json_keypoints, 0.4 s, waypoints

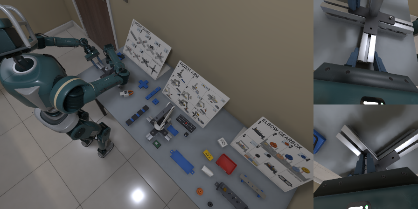R 498 -26 60, 0 1 -100, -67 -75 0, 8. L 470 113 24, -16 -72 -68, -97 22 0, 40. Base. Camera -97 -740 1158, 41 20 -89, 53 -85 5
{"right": {"points": [498.7, -26.9, 179.6, 507.7, -15.8, 59.7, 489.0, -36.8, 59.6]}, "left": {"points": [489.5, 199.5, 104.7, 440.5, 120.0, 23.5, 498.9, 106.7, 23.5]}, "base": [0.0, 0.0, 0.000]}

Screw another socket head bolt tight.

{"right": {"points": [498.6, -26.9, 180.4, 512.5, -10.1, 60.4, 483.9, -42.3, 60.3]}, "left": {"points": [490.0, 199.3, 105.4, 446.2, 119.0, 24.2, 492.8, 108.2, 23.8]}, "base": [0.1, 0.2, 0.000]}
